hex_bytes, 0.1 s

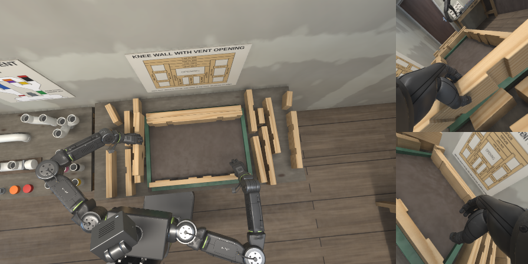R 196 1211 37, 0 100 0, -37 0 93, 49, tips 13 9 104, 17 70 105, 3 70 105, -11 70 102, -22 70 93. L -375 1270 192, 7 100 -2, -100 7 -2, 32, tips 12 -19 104, 17 -63 105, 3 -64 105, -11 -63 102, -23 -63 92. Base. Camera 1460, 0 98 20, 100 0 0

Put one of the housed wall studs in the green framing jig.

80080080080080080064580080080080080080080080080080080080080080080082B6E482B86C803803C96800800800800800800800800800800800800800800800800800800
